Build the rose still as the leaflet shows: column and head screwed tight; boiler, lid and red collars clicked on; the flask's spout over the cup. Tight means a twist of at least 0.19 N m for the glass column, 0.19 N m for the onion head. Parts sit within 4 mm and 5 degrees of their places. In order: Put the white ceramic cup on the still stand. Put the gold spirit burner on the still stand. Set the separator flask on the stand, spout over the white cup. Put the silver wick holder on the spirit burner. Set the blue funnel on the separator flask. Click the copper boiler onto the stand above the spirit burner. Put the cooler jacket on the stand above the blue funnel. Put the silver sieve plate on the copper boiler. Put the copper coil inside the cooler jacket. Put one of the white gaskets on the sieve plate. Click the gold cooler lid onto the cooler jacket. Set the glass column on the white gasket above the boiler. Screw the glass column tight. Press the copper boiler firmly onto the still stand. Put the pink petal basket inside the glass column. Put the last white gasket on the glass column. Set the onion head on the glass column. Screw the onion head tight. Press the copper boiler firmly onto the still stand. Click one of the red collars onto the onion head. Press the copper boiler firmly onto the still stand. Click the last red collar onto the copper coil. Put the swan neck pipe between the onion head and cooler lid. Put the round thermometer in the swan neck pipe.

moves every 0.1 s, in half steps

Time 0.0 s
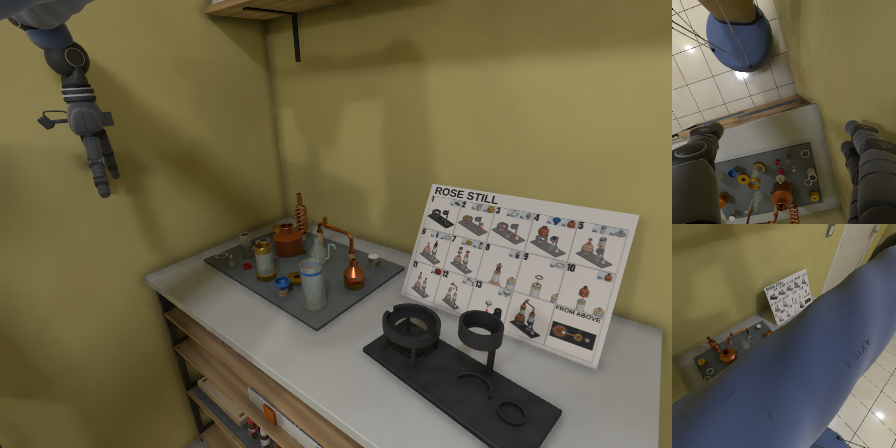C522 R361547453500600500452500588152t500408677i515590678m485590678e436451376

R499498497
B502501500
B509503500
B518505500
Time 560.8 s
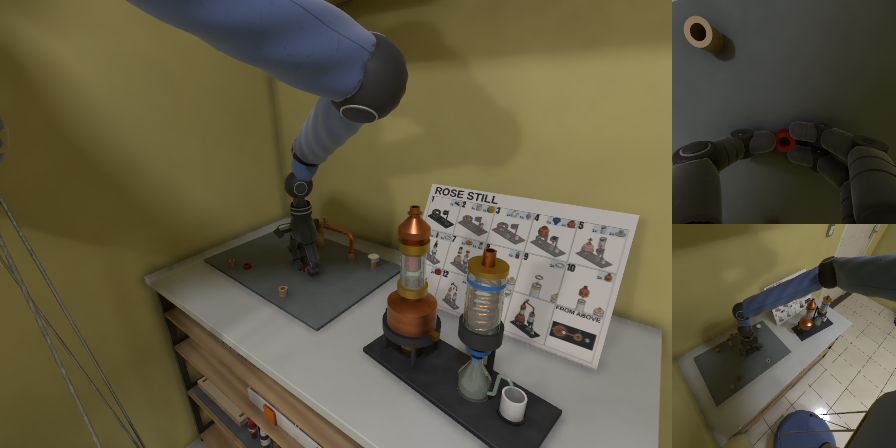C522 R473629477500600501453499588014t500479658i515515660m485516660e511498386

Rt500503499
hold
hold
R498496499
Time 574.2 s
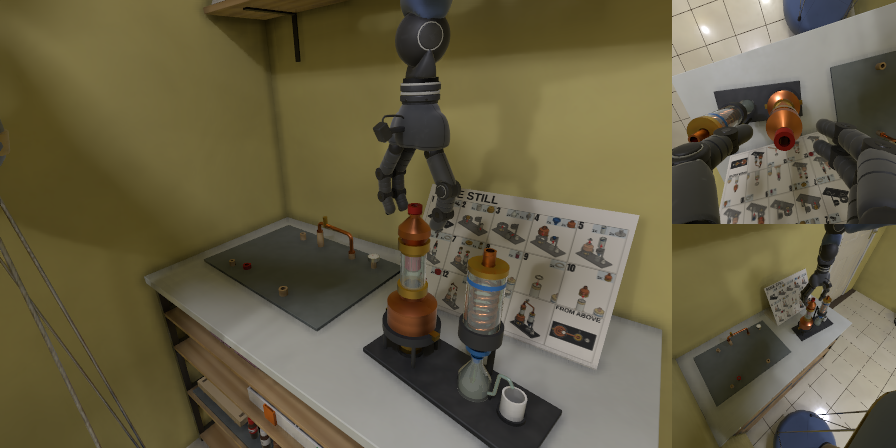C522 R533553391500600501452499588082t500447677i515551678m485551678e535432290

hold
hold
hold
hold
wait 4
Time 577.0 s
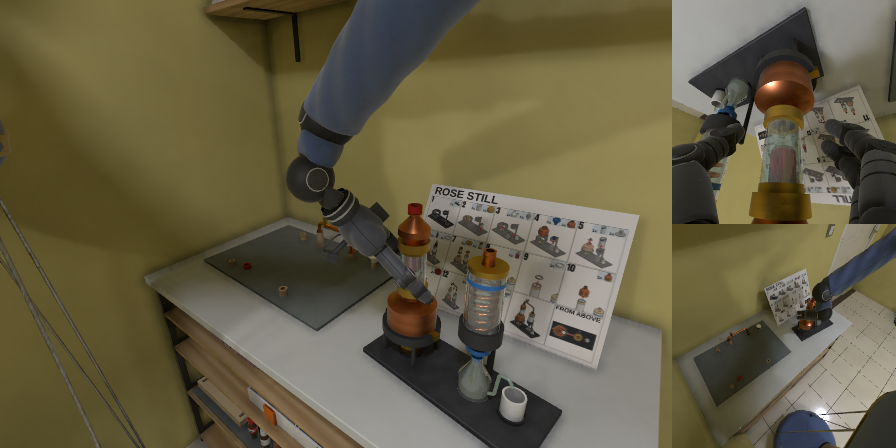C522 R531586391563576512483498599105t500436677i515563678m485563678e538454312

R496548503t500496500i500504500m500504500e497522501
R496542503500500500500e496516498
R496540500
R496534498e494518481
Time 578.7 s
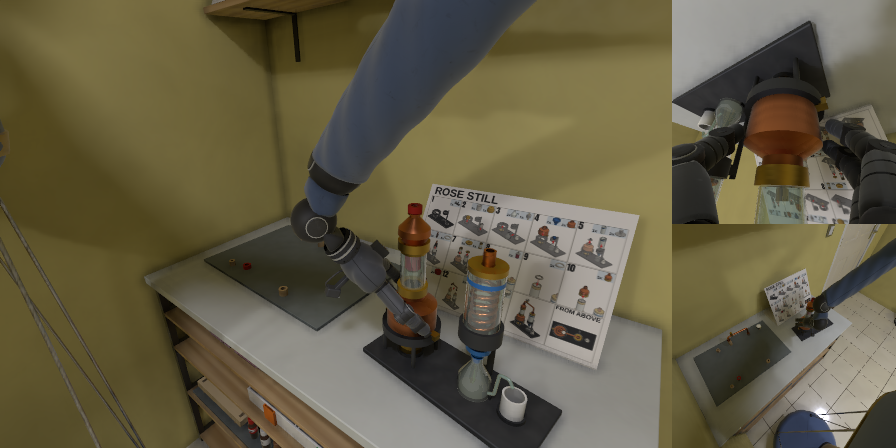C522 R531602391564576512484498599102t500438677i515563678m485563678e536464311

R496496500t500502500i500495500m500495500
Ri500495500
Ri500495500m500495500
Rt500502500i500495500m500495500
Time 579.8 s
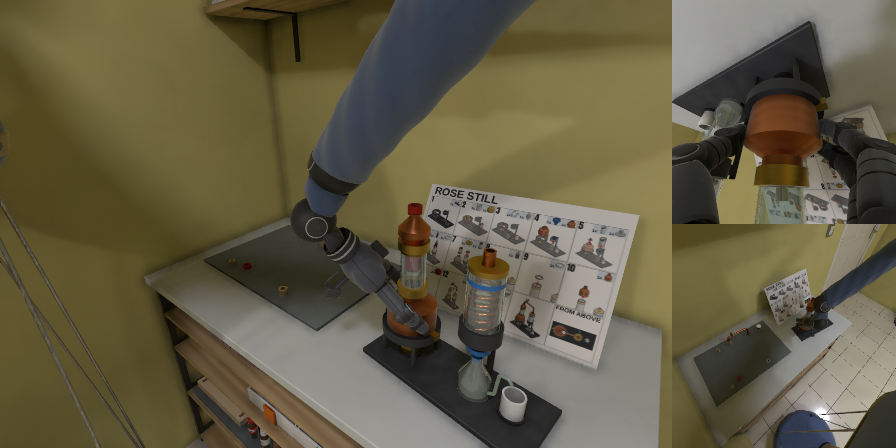C522 R531602391563576512484498599087t500443677i515552678m485553678e536464311

Rt500521498i500485498m500484498
Rt500522498i500483498m500482498
Ri500482498
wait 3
R496498500
hold
R496500500
R497502501
R496502500
R496504500
hold
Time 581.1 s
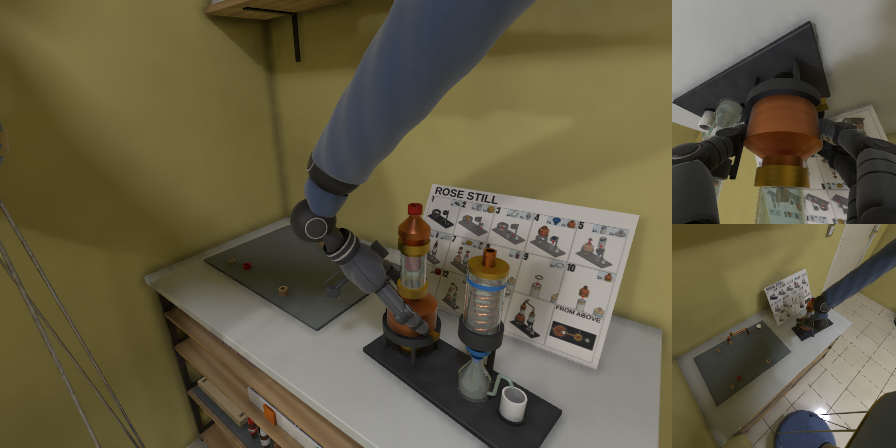C522 R531602391564576512484498599086t500443677i515552678m485552678e536465312

R497496501
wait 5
Rt500517499i500486499m500486499
R496498500t500507500i500495500m500495500
Rt500499500i500501500m500501500
Rt500498500i500502500m500502500
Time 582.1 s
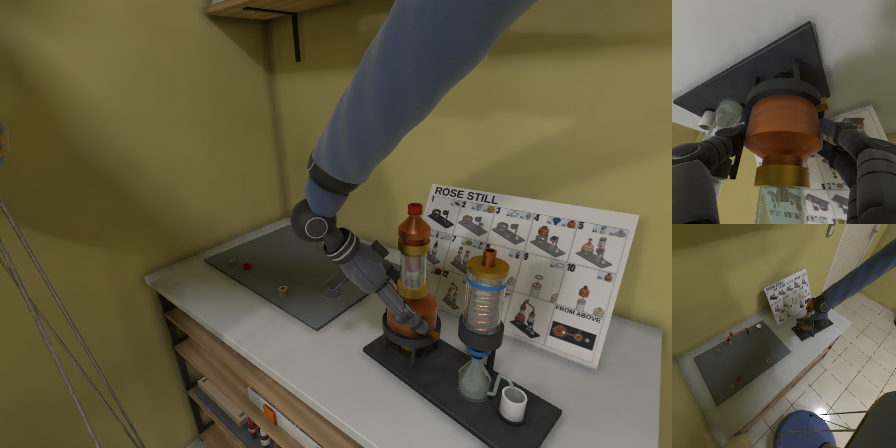C522 R531602391564576512484498599089t500442677i515553678m485554678e536465311

Rt500497500i500503500m500503500
Rt500496500i500504500m500504500
Rt500489500i500513500m500512500
Rt500492500
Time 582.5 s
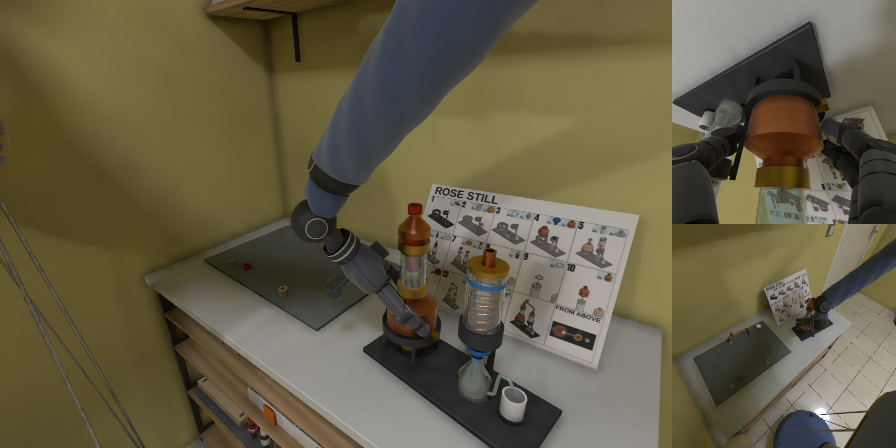C522 R531603391563576512484498599104t500435677i515561678m485562678e536465311

Ri500508500m500508500
hold
hold
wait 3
R492490498
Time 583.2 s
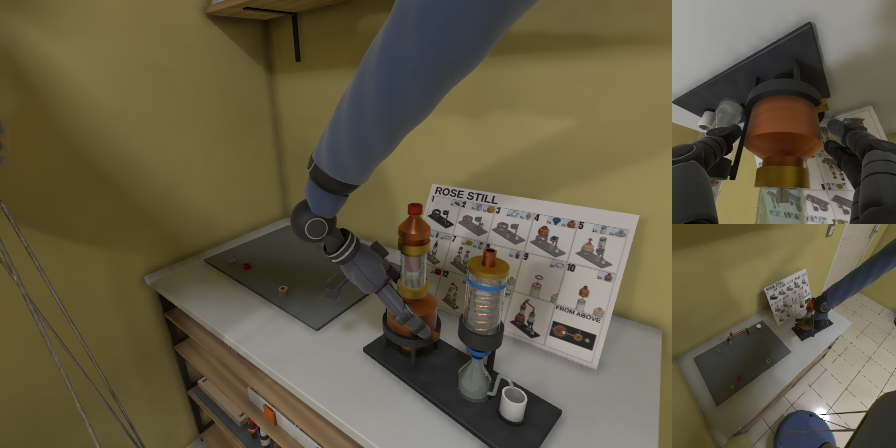C522 R531602391564576512484498599111t500432677i515566678m485566678e536465311

R487482498
R480474499
R472468497m500499500
R467462495498500504500
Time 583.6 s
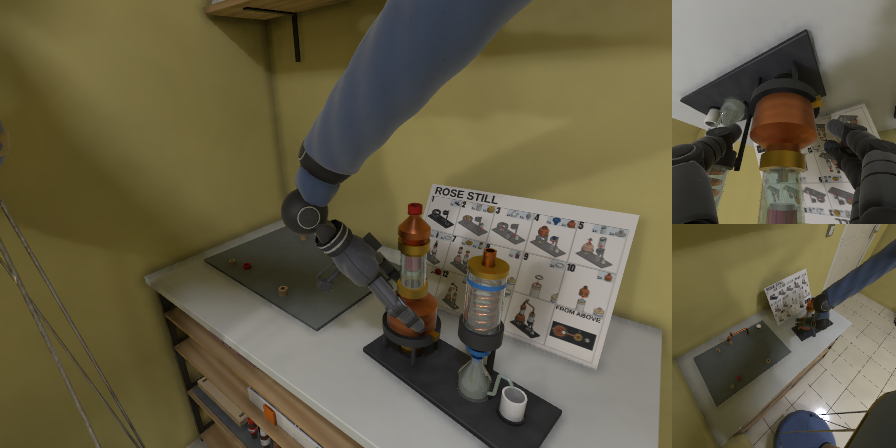C522 R527597390563577513483498599111t500432677i515566678m485566678e536465310

R462458495498502508500t500502500m500501500
R462456497496502513500t500505500i500497500m500498500e504482497
R462458499496502518500t500503500m500497500e504472496
R464460505493502523500t500504500i500495500m500496500
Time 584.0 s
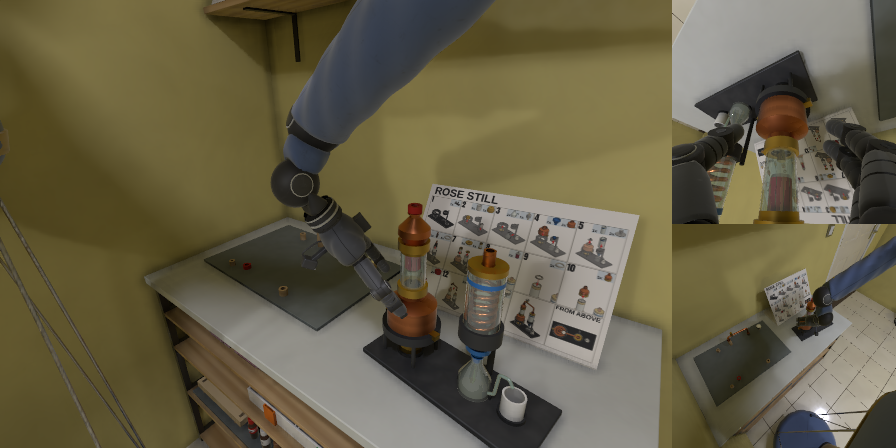C522 R519589390554583511484498599106t500436677i515564678m485564678e537462309

R463468511492502530500t500506500i500495500m500492500
R463474524493502532500t500507500i500495500m500495500
R463482533493500532500t500505500i500492500m500492500
R461488543494500530500t500507500i500489500m500490500
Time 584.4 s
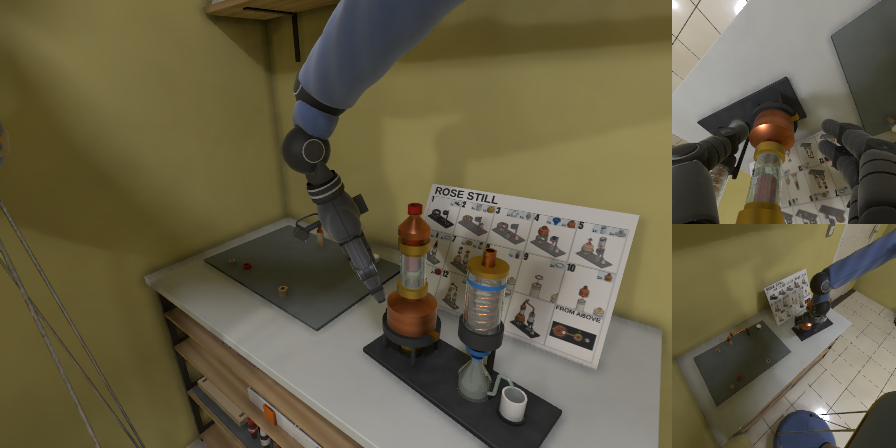C522 R512585395535594506485499599092t500442677i515557678m485557678e537457309

R456494552495502529500t500506500i500488500m500492500
R454500557496502527500t500507500i500490497m500489497e504498542
R452504561497502523500t500506500i500495499m500492496e502502550
R445510562498504517500t500510491i500494493m500495497e502512559
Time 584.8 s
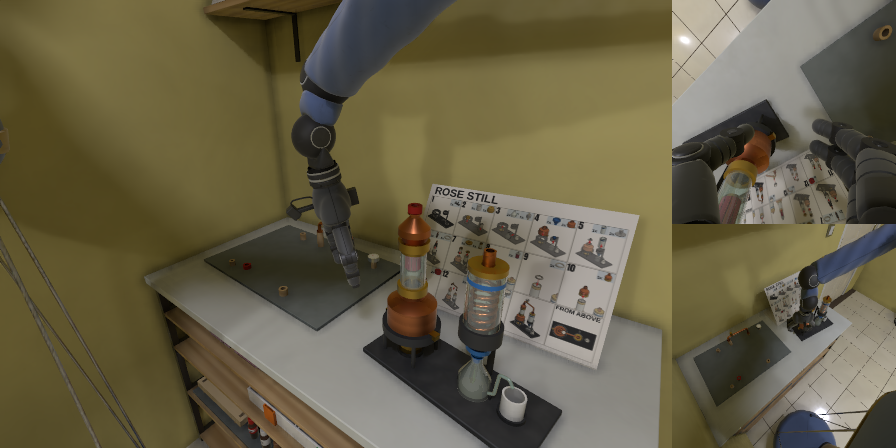C522 R502586407518598503487499599072t500450677i515546676m485545675e538456320

R441514560500506513500t500511489i500495493m500494493e498522566
R438514563499506511500i500495492m500495492e497524570
R438514563499506511500t500504493i500496492m500495492e493524572
R437514565500506509500i500496492m500496492e490524573
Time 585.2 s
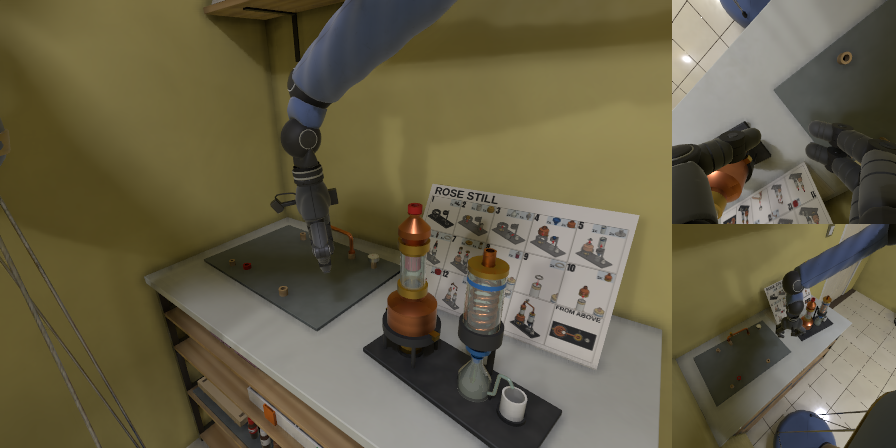C522 R489590420510599502491499600055t500461665i515538666m485538667e538461337

R437516565500506509500t500503495i500496493m500496493e487528572
R435512568500506509500i500495496m500496495e484526573
R435512568500506509500t500505496i500495498m500496497e482526573
R434516566501506507500t500501498m500496499e479528570
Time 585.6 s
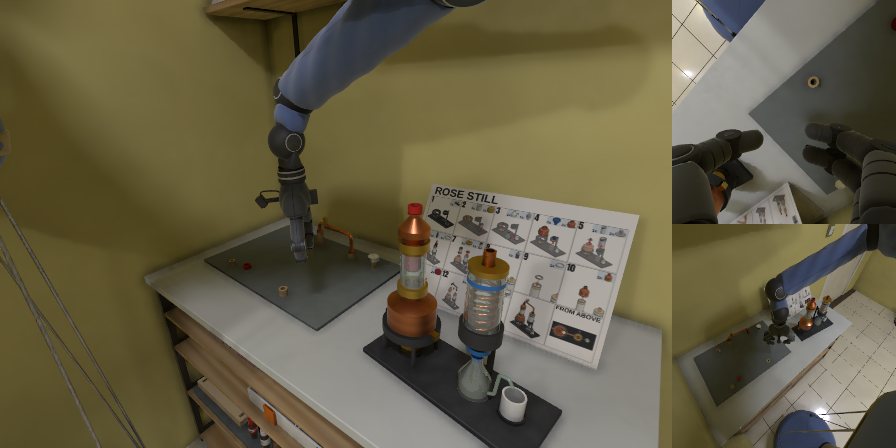C522 R475593435504600501496500600045t500465659i515533661m485533660e534466354

R435518564502506505500t500502498i500496499m500496499e477530569
R434518561500506504500t500502500i500497500m500496500e473530569
R435520559500506504500t500503500i500497500e471532568
R435522559501506503500e467532566
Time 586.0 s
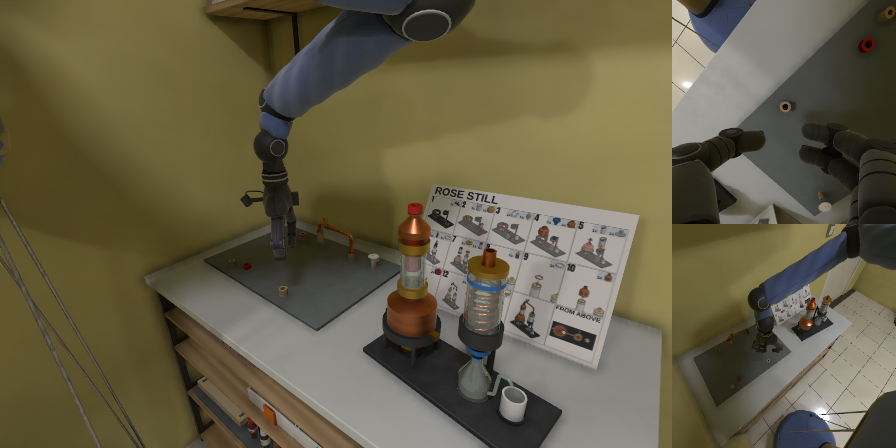C522 R462598448501600500501500600039t500467659i515529660m485529660e528473371

R434526557502506501500t500503499i500499499e465536567
R436524562503506499500t500505499i500497499m500497499e461532570
R438526563503506499500t500501500i500499500m500499500e456532570
R435524564t500503499i500497499m500497499e453530568
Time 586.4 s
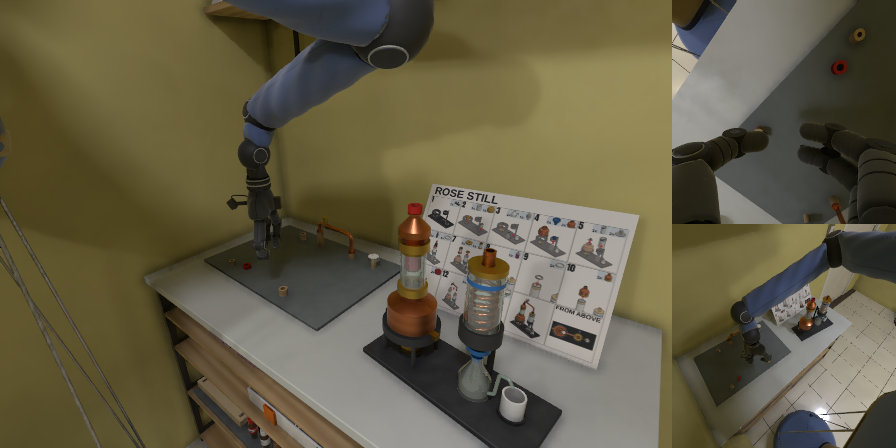C522 R449604462501600501505499600034t500470658i515527660m485527660e519480387

R435524564502504501500t500500501i500501501m500501501e451530567
R436522562500506500500i500501500m500501500e450530565
R437524560501506498500e447530561
R442526554503504499500e449528553
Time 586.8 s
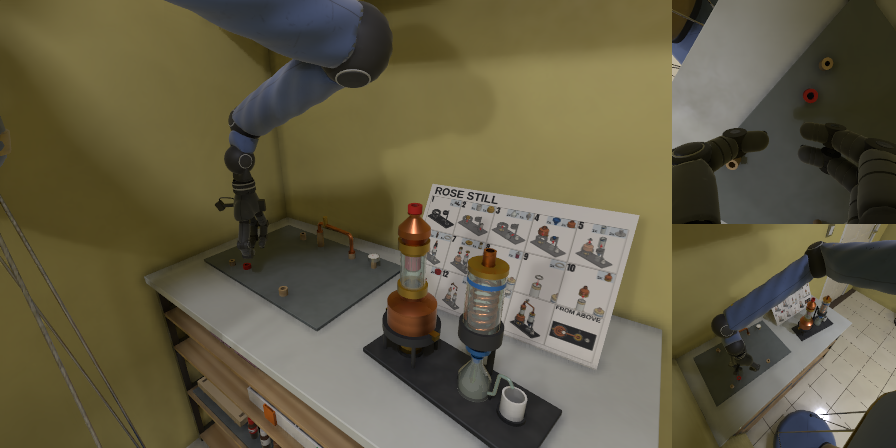C522 R435610475501600500509499600035t500471659i515528660m485528660e508486402

R449530549503504499500e453526546
R457532541
R465534534503502499500
R477534524
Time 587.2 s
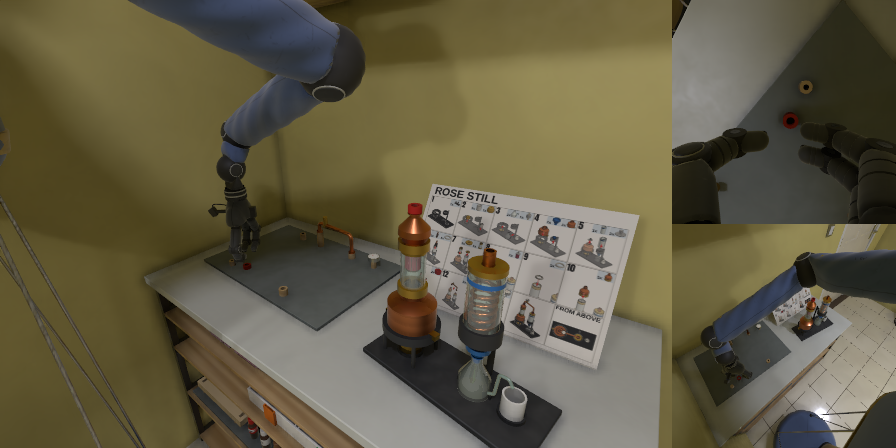C522 R427617483501600501511499599035t500471659i515528660m485528660e498491410

R485530517
R489522508m500499500
R491514505500500500500
R495506502
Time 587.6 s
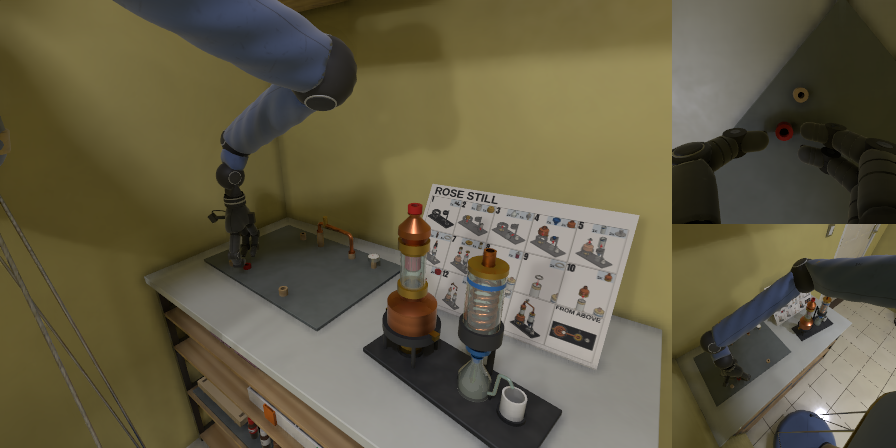C522 R426622485501600501511499599035t500471659i515528660m485527660e494495412

hold
hold
hold
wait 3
R498506499
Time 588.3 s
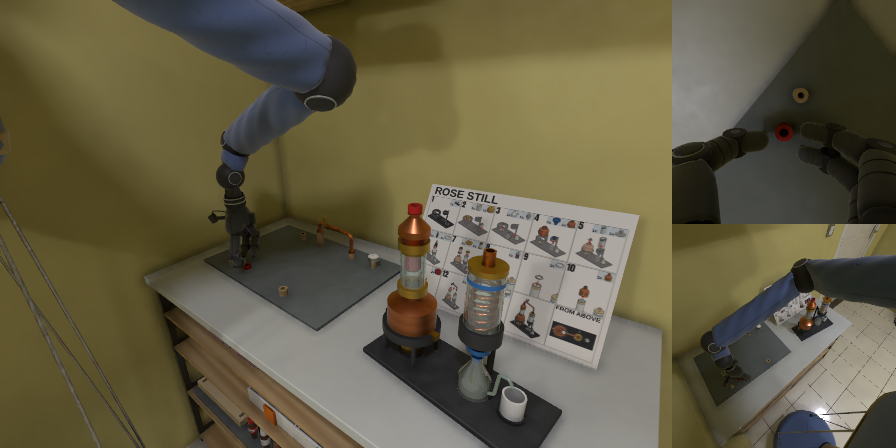C522 R426622485501600501511499599034t500471659i515528660m485527660e494495412

R500516500500502500500
R499520497
R498518499
R496514498e496504503
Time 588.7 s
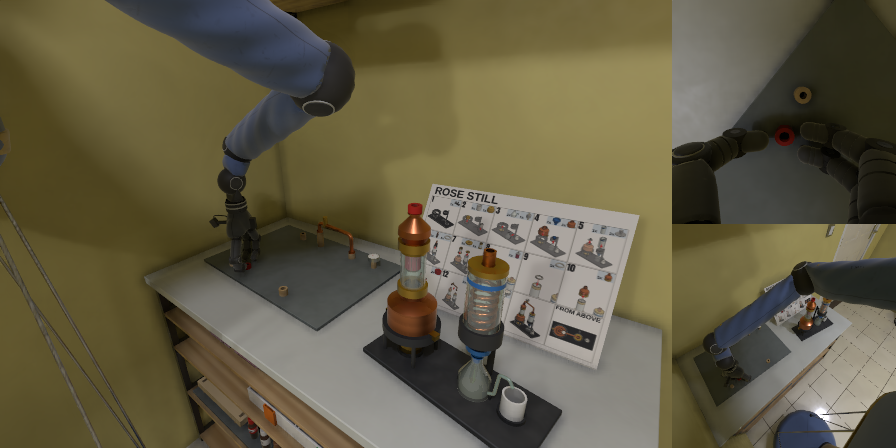C522 R426626485501600501512499599034t500471659i515528660m485527660e493497412

R496510498
R498506499
R498506499
hold
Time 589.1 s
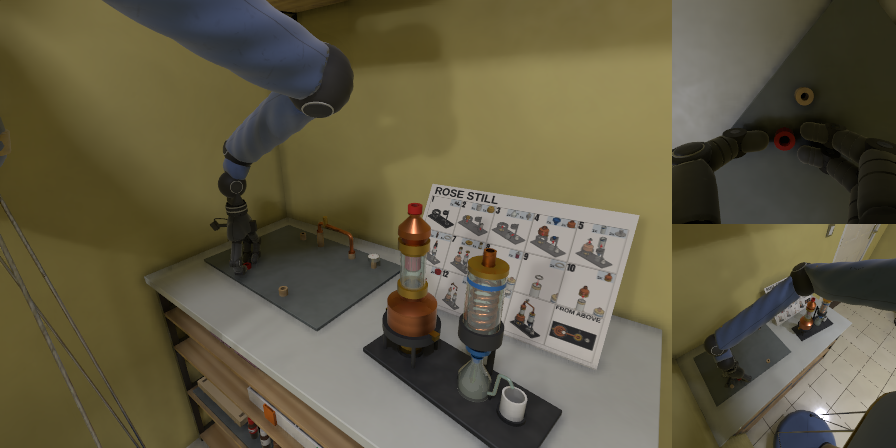C522 R426628485501600501512499599034t500471659i515528660m485527660e493498412

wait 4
R498500499
hold
R498500499
hold
hold
hold
Rt500505500i500495500m500495500
hold
